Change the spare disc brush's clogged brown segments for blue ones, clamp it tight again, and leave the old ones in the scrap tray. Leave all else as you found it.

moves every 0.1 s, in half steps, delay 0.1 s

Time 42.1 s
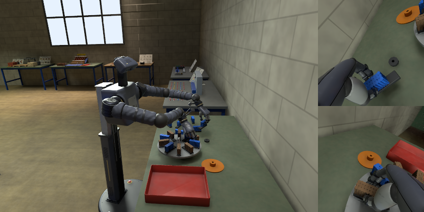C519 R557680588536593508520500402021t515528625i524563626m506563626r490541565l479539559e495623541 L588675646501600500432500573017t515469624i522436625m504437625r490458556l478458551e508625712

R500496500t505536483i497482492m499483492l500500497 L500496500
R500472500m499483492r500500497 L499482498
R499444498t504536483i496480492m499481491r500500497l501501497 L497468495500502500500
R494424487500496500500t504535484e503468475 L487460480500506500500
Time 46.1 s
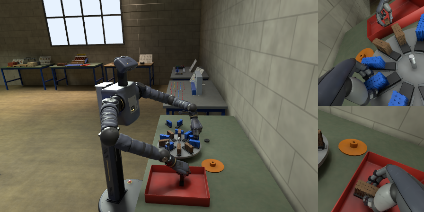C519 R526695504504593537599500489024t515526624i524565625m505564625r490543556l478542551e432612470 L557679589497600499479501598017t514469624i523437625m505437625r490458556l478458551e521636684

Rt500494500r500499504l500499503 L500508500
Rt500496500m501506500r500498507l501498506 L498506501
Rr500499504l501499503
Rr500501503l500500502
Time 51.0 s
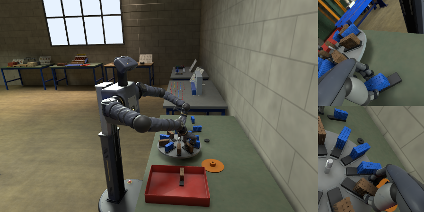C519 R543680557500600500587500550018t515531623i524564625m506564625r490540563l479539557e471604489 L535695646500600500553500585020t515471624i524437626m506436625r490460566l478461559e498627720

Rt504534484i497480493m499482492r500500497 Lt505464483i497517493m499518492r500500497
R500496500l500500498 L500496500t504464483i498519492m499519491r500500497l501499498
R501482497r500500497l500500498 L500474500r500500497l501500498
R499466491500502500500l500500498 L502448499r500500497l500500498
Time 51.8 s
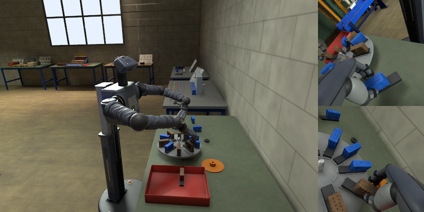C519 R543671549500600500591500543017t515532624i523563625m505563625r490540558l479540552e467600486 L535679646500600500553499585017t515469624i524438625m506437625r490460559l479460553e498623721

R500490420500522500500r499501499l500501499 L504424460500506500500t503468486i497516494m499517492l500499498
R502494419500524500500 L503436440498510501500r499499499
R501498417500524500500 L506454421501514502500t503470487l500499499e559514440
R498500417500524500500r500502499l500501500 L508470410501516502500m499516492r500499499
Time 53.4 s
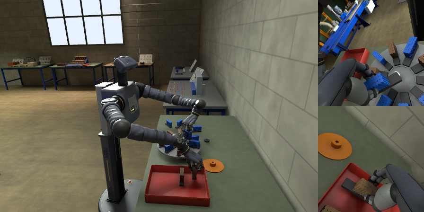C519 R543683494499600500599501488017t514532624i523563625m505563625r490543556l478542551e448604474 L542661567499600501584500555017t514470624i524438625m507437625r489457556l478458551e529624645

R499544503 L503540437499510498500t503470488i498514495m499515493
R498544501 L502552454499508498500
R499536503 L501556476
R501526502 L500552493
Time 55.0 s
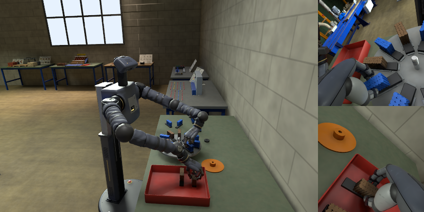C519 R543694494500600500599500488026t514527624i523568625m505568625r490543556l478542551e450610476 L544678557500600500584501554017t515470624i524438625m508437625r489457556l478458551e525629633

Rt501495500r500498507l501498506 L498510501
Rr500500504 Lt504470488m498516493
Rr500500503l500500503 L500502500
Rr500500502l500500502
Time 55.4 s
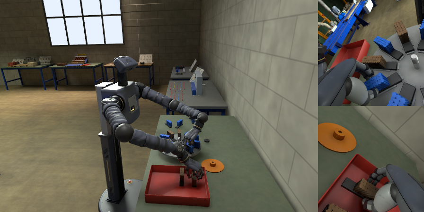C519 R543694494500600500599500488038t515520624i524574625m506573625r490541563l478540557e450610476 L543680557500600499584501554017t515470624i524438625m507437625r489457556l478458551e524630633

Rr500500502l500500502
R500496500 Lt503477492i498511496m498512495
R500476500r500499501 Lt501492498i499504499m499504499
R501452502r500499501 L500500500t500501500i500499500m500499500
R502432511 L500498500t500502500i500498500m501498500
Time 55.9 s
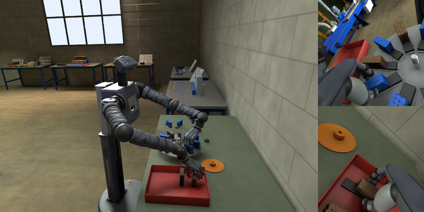C519 R543691494500600500599500488038t515520624i524574625m506573625r490541565l478539559e449608475 L543680557500600499584501554018t515471624i524438625m506437625r489457556l478458551e524630633

R501426525 L500492500t500503500i500497500m501497500
R498430546 L500470504500498500500t500503500i500496500m501496500e512482512
R492442568 L504446514500496500500t500511500i500488500m500489500r500500503l501502503
R490458583 L515442543500488500500t500509500i500490500m499490500r500501503l500501503
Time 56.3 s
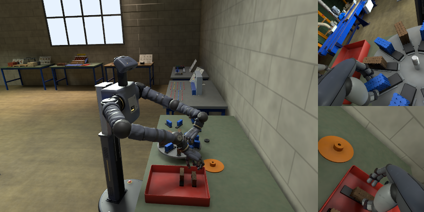C519 R542677501500600500599500488038t515520624i524574625m506573625r490540566l478539559e448602474 L543676557500600500584500555026t515475624i524433625m508433625r489457556l478458551e526627635

R491470592 L523454572500480500500i500493500r500502507l501502505
R492480599 L533474595498474501500r500501503l500501503
R493484603 L535490603499472503500r500500502
R493490603e550494528 L537500606501470502500r500500502l500500502
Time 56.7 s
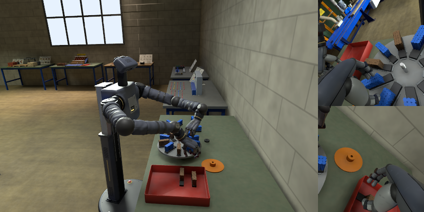C519 R540671518500600500599500488038t515520624i524574625m506573625r490540566l478539559e452601476 L548667570500600499576500565043t515482624i524424625m507424626r490459562l478460556e529628650

R493494600e555492532 L534504606500470500500e492504608
R491494600e555496536 L535504607500470500500e485498605
R490490602e558498542 L535504610501470502500r500500502l501500502
R487492602e556500545 L534508608501470502500
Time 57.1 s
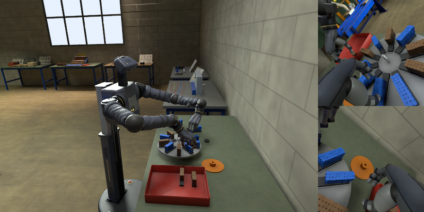C519 R539669540500600500599500488038t515520624i524574625m506573625r490540566l478539559e463600483 L555668593500600499560501580044t515483624i524424625m507424626r490459563l478460558e527629673

R490494598 L534510608500470500500r500500502
R490496598 L534510608502470499500
R493488600 L536504609502470499500e464482576
R490494602 L535508610500470500500e463482570
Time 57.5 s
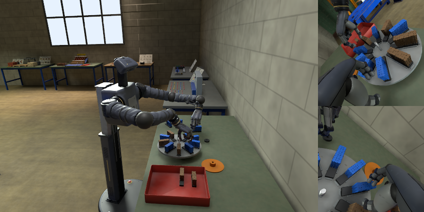C519 R536667564500600500599500488038t515520624i524574625m506573625r490540566l478539559e479600497 L564670619500600500538500593044t515483624i524424625m507424626r490459566l479461559e519628696

R489494601 L535508610500470500500e463486562
R490496602500498500500 L535510607500470500500e467490553
R493494600 L536510605500472500500e470486547
R493496596 L531516601502472499500
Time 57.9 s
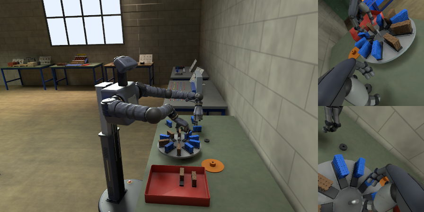C519 R534666583500600499599500489038t515520624i524574625m506573625r490540566l478539559e487600510 L570671639500600499519501598044t515483624i524424625m507424626r490459566l479461559e513626706

R493498591 L526522592502474499500
R492500587502500499500 L520532579500478500500
R494504579e520526570 L520540563500482500500
R495514557e510550548 L514548538501488502500
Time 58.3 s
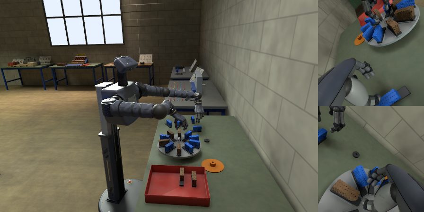C519 R533666603500600500599500489038t515520624i524574625m506573625r490540566l478539559e495602527 L576676659500600499500501600044t515483624i524424625m507424626r490459566l479461559e507625713

R497522533e503552528 L509548515
R498516513e499536510 L503530501502500499500
R499506503e499512503
Re500500500
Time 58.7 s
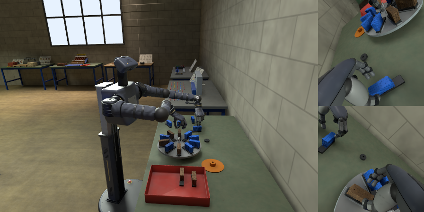C519 R532669612500600500599500489038t515520624i524574625m506573625r490540566l478539559e496611534 L578685665500600500495500600044t515483624i524424625m507424626r490459566l479461559e506627713

hold
R500502500t500497500i500503500m500503500 L500502500
R500516500e496526498 L501514497
R498532501e493548500 L500530496
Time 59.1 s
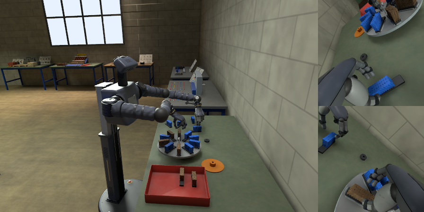C519 R532669612500600500599500489039t515520624i524574625m506574625r490540566l478539559e496611534 L578685665500600500495500600044t515483624i524424625m507424626r490459566l479461559e506627713

R498540501e489560502 L498538497
R498538501e487558501 L499540498
R498532501e487548498 L499532498
R500522500e491532501 L498520497
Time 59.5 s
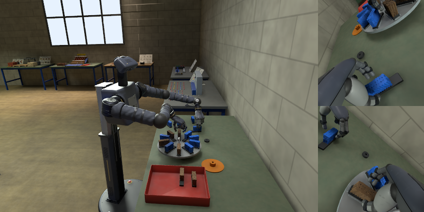C519 R532677612500600500599500489044t515517624i524576625m506576625r490540566l478539559e494622534 L578692664500600500495500600044t515483624i524424625m507424626r490459566l479461559e507630711

Re496516500
hold
hold
Rt500509500i500492500m500492500 Lt500492500i500508500m500509500
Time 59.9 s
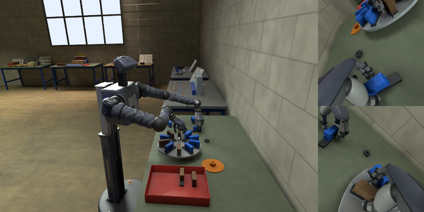C519 R532679612500600500599500489044t515517624i524576625m506576625r490540566l478539559e493626535 L578695664500600500495500600044t515483624i524424625m507424626r490459566l479461559e507631710

Rt500512500i500488500m500488500 L500500500t500488500i500512500m500513500
Rt500512500i500488500m500488500 Lt500489500i500512500m500513500
Rt500510500i500492500 L500500500t500490500m500506499
Rt500503500i500494500m500495500 Lt500497500i500505500m500505500
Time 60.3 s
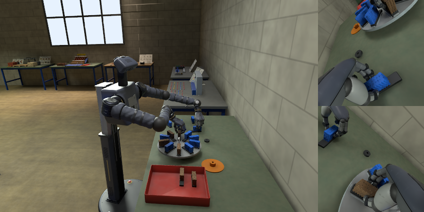C519 R532679612500600500599500489022t515528624i524565626m506564626r490540566l478539559e493626535 L578695664500600500495500600021t515472624i524436625m507436626r490459566l479461559e507631710

Rt501505499i499496499m500496499 Lt501495498i499503499m499504498
Rt502520493i498490496m500490495r500500498l501500498 Lt502480493i498510496m499511495r500500498l500500498
R500502500t504534485i497484493m499484491r500500497 Lt504466485i497516493m499517491r500500497
R500486500t504535484i498483493m499484492l501500497 L500490500t505464483i497517493m499517491l501500497
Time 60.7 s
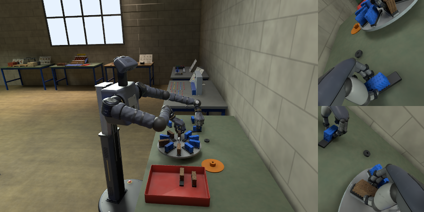C519 R532679612500600500599500489018t515530624i523563625m506563625r490540565l479539558e493626535 L578695664500600500495500600018t515471624i524438625m506438625r490459565l479461558e507631710

R499460498t505536483i498481493m499481491r500500497 L500470500t504464483i497518493m499518491r500500497
R497436488t505536483r500500497l500500498 L495450496500496500500r500500497l501499498
R491424470l500500498 L486438485500490500500t504465484l500500498
R486430447t504534484m499482491r500500497l500500498e494468448 L478440476500482500500r500499497l500500498
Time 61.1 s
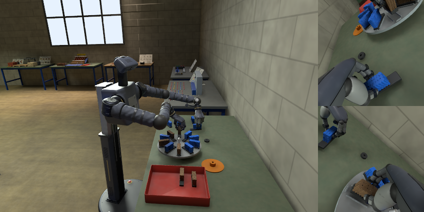C519 R532668609500600500599500489017t515531624i525562625m507563625r490540561l479540555e494620531 L577686663500600500492500600017t515470624i523438625m508438625r490459561l479460555e505628714

R482446422t504532486i497483494m499483492l500501498e482476424 L470452467500476500500
R481466404t504530487i497484494r500501497l500501498e470486408 L465466463500472500500t504467485m498518492r500499497l500499498
R481482397t504529488i497485495m498484493l500501498 L464474461500470500500t503468486i498517494m498517492l500499498
R477494394t503527489i497486495m498485494l500501498 L465480463498470501500r500499498l500499498
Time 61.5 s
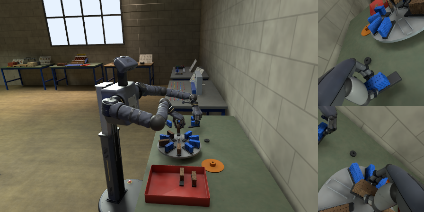C519 R528660593500600500599500489017t515530624i525562625m508563625r490541558l479541553e490617518 L571679656501600501475500597017t515470624i523438625m508438625r490458558l478460553e501623719

R476500393m498486494r499501499 L467486462498470501500t503469487i497516494m497517492r500499498l500499498
R476504393t503526490i497486495l500501499 L467488462500472500500t503470488
R475506394r500501499 L466488460500472500500t503471488i497515495m498516493r500499499
R475506394r500502499 L467490462500470500500
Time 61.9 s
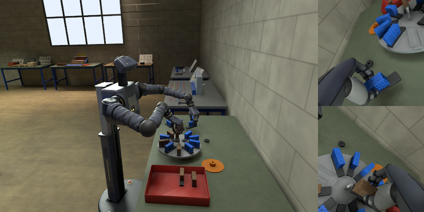C519 R523660570500600500599500489018t515530624i524562625m506563626r490541557l478542551e478615497 L564676648500600501455500589017t515470624i523438625m505438625r490458556l478458551e497620723

R476506393 L468494463498470501500
R476504393 L468496463498470501500m500515493
R476502393 L468496463500470500500t503472489e505498497
R478504391t504527489m499485493 L467494462500470500500t503473489
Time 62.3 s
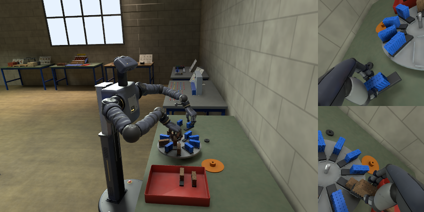C519 R518661548500600500599500489018t515530624i524563625m506563626r490543556l478542551e458613480 L557675640500600500437500577017t515470624i523438625m506438625r490457556l478458551e496619724

R479508389 L465492463500470500500t503473490i498514495
R478512391 L465494463500470500500
R478514399t503528489i498485495 L466494464500470500500t502474490m499514494
R478522408t503529488 L468494463500470500500
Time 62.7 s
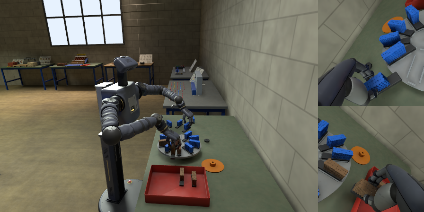C519 R514663524500600500599500489018t515530624i523563625m505562625r490543556l478542551e434611470 L550673632500600500421500562017t515470624i523438625m507438625r490457556l478458551e498621722

R481532415 L468496463500470500500
R486544431i498484494 L467496462500470500500t503472489
R490554452 L465498463501470502500
R495560473 L467498462501472502500
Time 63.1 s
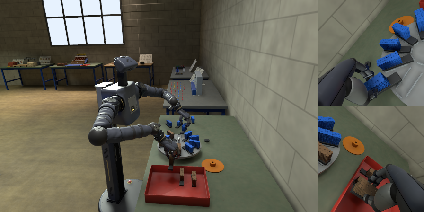C519 R510673507500600500599500489017t515530624i524562625m505562625r490543556l478542551e418610468 L542672623500600500408500540017t515470624i523438625m507438625r490457556l478458551e504630713

R498564489 L469498461500472500500
R500564500t503528489i497485495 L469500461500470500500
R501562502 L467504462500470500500
R499558503 L471510468500476500500
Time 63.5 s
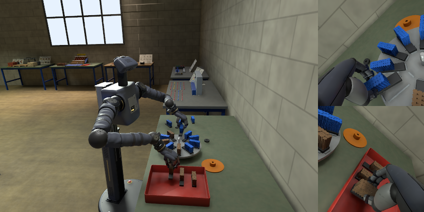C519 R510686506500600500599500489018t515530624i523563626m505562625r490543556l478542551e419615469 L536672615500600500402500519017t515470624i523438625m507438625r490457556l478458551e510640700

R498548501 L477518479501482502500
R498530501 L485518488501490502500
R500512500 L494510494
hold
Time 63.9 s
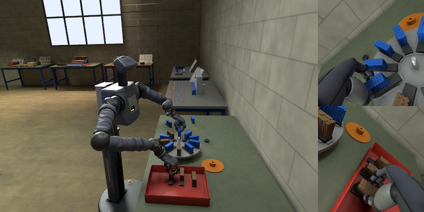C519 R510694506500600500599500489018t515530624i523563626m505562625r490543556l478542551e420617469 L532675612500600500401500511017t515470624i523438625m507438625r490457556l478458551e511644694

hold
hold
Rt501514496i499492498m500493497 L499508503498500497500
Rt500501500i500499500m500499500 L498514504497500495500e492498514
Rt500499500i500501500m500501500 L498516504
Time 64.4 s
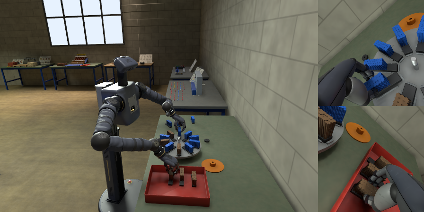C519 R510694506500600500599500489018t515530624i523563626m505562625r490543556l478542551e420618469 L532676612500600500401500511017t515470624i523438625m507438625r490457556l478458551e511645694

Rt500498500i500503500m500503500 L500512500497500499500
Rt500497500i500504500m500504500 L502512499
Rt500493500i500508500m500508500r500499502l500499501 L502512499
Rt500493500i500508500m500508500r500497503l500500503 L501510502
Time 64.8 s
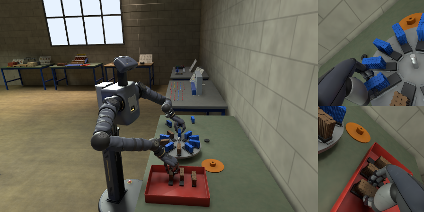C519 R510693506500600500599500489024t515527624i523566626m505565626r490543556l478542551e420617469 L532679612502600498401502511017t515470624i523438625m507438625r490457556l478458551e510645696

Rm501506500r500499505l500499503
Rr500499503l501498506 Lm498515493
Rr500500502
Rr500501504l500500503
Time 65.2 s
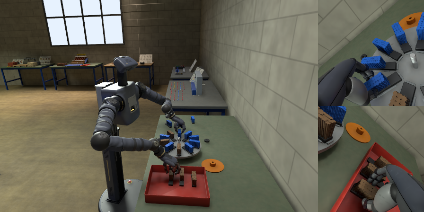C519 R510693506500600500599500489039t515520624i523574626m506574626r490541561l478540556e420617469 L532680612502600498401502511017t515470624i523438625m506438625r490457556l478458551e509645696

Rr500501504l500500502
Rr500500502 Lt503471488i498515494
R503500501r500499501
Rr500499501
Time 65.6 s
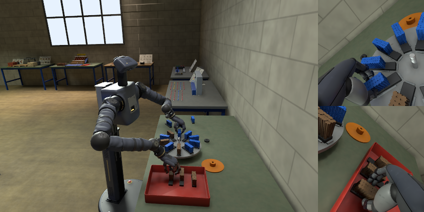C519 R510693506500600500599500489039t515520624i523574626m506574626r490542564l478540559e420617469 L532680612502600498401502511017t514470624i523438625m505438625r490457556l478458551e509645696

Rl501500501 Lt503469488m500515493
Rr500499501
hold
R501492502r500500501 Lt501483495i499508498m500508497
R500476504 L501502502t500500499i500501500m499500500
R503460512 Lt500501500i500498500m500499500
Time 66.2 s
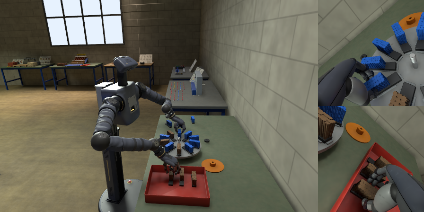C519 R510693506500600500599500489039t515520624i523574626m506574626r490540566l479539560e420617469 L532680612502600498401502511017t514471624i523438625m506438625r490457556l478458551e509645696

R510452527 L501500502t500502500i500497500m500497500
R515452543 L499486503t500503500i500496500m500496500
R519458554 L499460506t500507500i500492500m500491500r500501502l500501501
R522462559e551500506 L502448522500504500500t501510500i500489500m500488500r500503503l501503503
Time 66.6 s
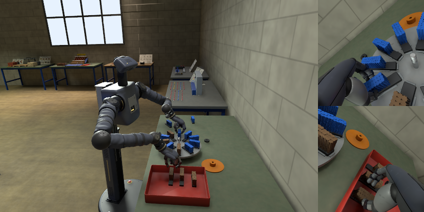C519 R512684511500600500599500489039t515520624i523574626m506574626r490540566l479539560e422616469 L532679612502600498401502511024t514474624i524435625m506435625r490457556l478458551e509645696

R523466564e556500508 L504454552502508499500t501507500r500502506l501502505
R522468566 L509468579502512499500m501495500r500501504
R521468569 L511486594500516500500l500500502
R521470572 L512502600499516503500r500500502l500500502
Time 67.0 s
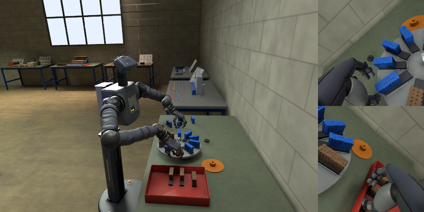C519 R517676526500600500599500489039t515520624i523574626m506574626r490540566l479539560e437617472 L534669624502600499402502517044t515483624i524424625m506424625r490459561l479461556e503632713

R522470571 L511512599501516502500
R523474568 L510514597500518500500r500500502
R523478564 L510514600500518500500r500500502l501500502
R522480562 L510514604500516500500r500500502
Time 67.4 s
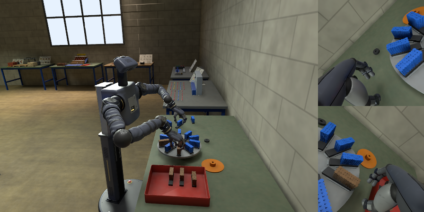C519 R522670541500600500599500489039t515520624i523574626m506574626r490540566l479539560e452618478 L536671645501600499405502530044t515483624i524424625m506423625r490460563l478461557e485609732

R521484560 L513516605501516502500r500500502
R519494550 L513514602501516502500l500500501
R512508530 L512514600500516500500e449422505
R504514514 L511516599500516500500r500500501e462434500
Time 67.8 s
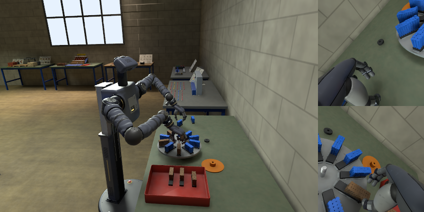C519 R525667552500600500599500489039t515520624i523574626m506574626r490540566l479539560e461619483 L538674665500600500408500540044t515483624i524424625m506423625r490460565l479461559e474592736

R500510504 L510518597498516501500
L507516585500514500500
L508512559500510500500e513458483
R500500500 L504510537500506500500e517472485
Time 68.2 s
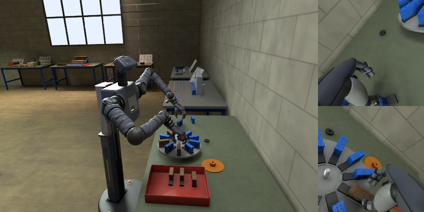C519 R526669554500600500599500489039t515520624i523574626m506574626r490540566l479539560e462620485 L540678685500600500413500550044t515483624i524424625m506423625r490460566l479461559e470578734

L505510535502504499500e511482491
L504508537502504499500e488512507
L504516533500504500500
L502526527500506500500
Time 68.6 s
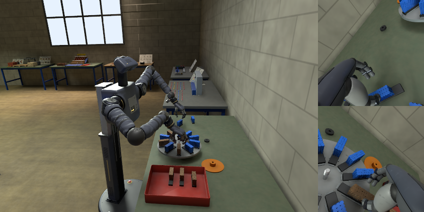C519 R526669554500600500599500489039t515520624i523574626m506574626r490540566l479539560e462620485 L541680694500600500415500553044t515483624i524424625m506423625r490460566l479461559e470578734

L502526522500506500500
L502514511
hold
hold
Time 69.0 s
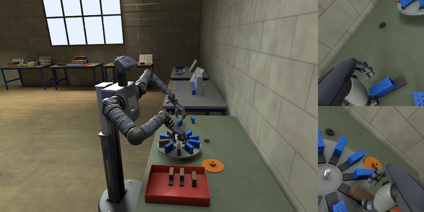C519 R526669554500600500599500489039t515520624i523574626m506574626r490540566l479539560e462620485 L542685698500600500417501556044t515483624i524424625m506423625r490460566l479461559e468584736

hold
hold
R502516499t500497500i501502499m500503499 L499514498500502500500
R502532496 L500530496500504500500
